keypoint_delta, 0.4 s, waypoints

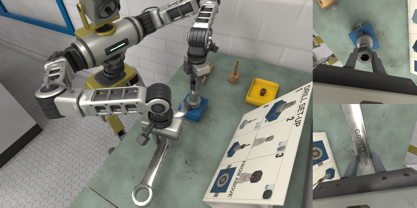R -27 563 338, 0 100 -1, -93 0 37, 37. L 107 551 591, 0 100 0, 35 0 -94, 36. Base. Camera 713, -7 74 67, 100 9 0

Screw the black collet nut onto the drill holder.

R500497500490501504509500498 L500510500496500510504500490 B500500500
